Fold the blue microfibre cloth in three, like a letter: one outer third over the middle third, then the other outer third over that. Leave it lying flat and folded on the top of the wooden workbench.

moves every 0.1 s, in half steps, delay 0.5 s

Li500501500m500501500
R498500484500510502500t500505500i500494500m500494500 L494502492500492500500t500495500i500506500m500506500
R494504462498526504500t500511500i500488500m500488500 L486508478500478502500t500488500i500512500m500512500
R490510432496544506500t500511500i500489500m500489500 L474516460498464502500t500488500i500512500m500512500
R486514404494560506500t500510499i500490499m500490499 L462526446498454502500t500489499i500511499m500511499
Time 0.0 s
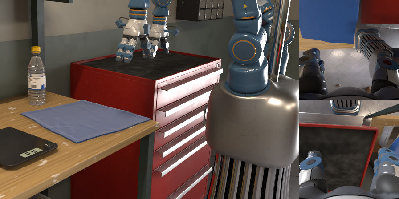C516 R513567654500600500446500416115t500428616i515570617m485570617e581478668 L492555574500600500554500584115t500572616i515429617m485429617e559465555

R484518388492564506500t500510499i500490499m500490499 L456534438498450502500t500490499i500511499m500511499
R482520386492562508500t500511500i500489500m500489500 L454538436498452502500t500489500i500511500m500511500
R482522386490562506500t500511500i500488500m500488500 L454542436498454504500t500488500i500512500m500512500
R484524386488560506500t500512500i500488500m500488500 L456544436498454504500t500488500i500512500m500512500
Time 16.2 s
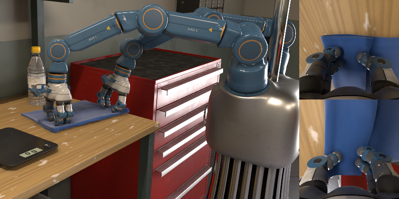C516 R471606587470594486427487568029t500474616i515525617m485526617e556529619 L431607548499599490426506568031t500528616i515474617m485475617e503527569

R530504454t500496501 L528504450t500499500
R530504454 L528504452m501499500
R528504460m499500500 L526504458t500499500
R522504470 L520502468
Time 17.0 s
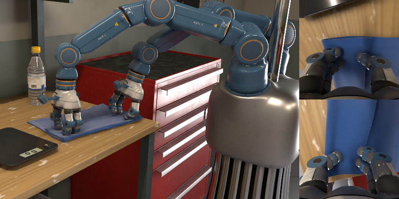C516 R483606569469594486428486568030t500473616i515525617m485526617e563523607 L442606529498599490427506568030t500528616i515474617m484475618e507517560

R494484510498502500500t500490501i500506500m499507500 L494484504496502500500t500506500i500494500m501493500
R482464522496502502500t500483500i500512500m499514500 L484462516494502504500t500514500i500489500m501486499
R468446538492500506500t500483500 L470444534490502506500t500515500i500489500m501487500
R458440554490498508500t500493499m500508500 L460438548488502508500t500509500m500492500
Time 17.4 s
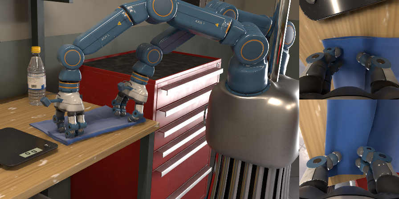C516 R486606565470594486428487568030t500473616i515526617m485526617e565522605 L444606525498599490427506568030t500527616i515474617m484474617e508516558

R446444564488500508500t500500499 L452444554488502508500t500503500m500497500
R442458568488500508500m501501500 L448458558488504508500
R440474572486500510500t500503500 L444474562486504510500
R440488572486500510500 L444488562484504510500
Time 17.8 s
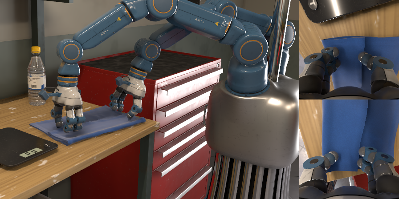C516 R484601568468594485429487569046t500463616i515531617m484532617e564519607 L442601527496599487428506569043t500534616i515469617m485467617e508513560

R452502558488498508500 L456502550486504508500
R468512536490500508500 L472510534490502508500
R486508516 L488508514
hold
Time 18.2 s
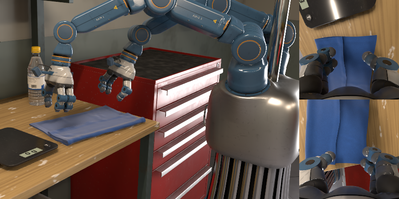C516 R472590582462589476429489570055t500459616i515537617m485538617e560513620 L431590540489597478429508570054t500539616i515463617m485462617e508511570

hold
hold
R502518498500494500500 L494518498500504500500
R506536496500488500500 L490538496500508500500
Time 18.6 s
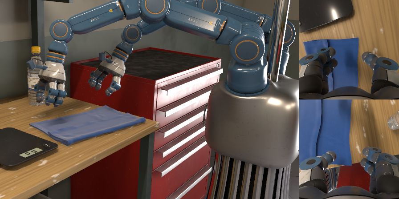C516 R462591594457585469430491571054t500461616i515537617m485538617e555516632 L423591550483594469430511570054t500539616i515463617m485462617e505517579

R506552494500488500500 L488554494500510500500
R506556494500488500500 L488558494500510500500
R506546496500490500500 L492546496500506500500
R504532498498494500500 L496530498500504500500
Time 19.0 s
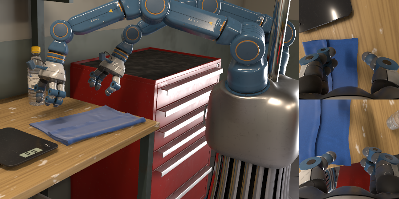C516 R463591594457584468430490570054t500461616i515537617m485538617e555516633 L422591550482594469430510571054t500539616i515463617m485462617e505517579

R502520500 L500520500
R502516500500498500500 L502516498
L500508498
hold
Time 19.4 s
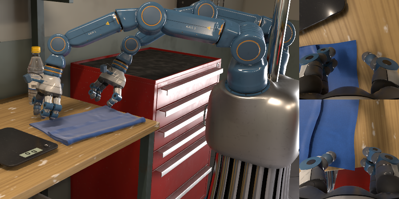C516 R464603593460585465423490563054t500461616i515537617m485538617e552523634 L420603549481594470435511575054t500539616i515463617m485462617e503526577

R500506500
hold
hold
hold
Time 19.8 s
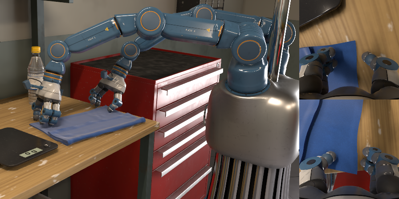C516 R464607593461584463422491562054t500461616i515537617m485538617e551528635 L419607549480594471436510576054t500539616i515463617m485462617e502530576

R500508500m499500500 Lt500501500
L500508498
R500510500
L502506498
Rt500499500
L500508498
Rt500499501
Lt500501501
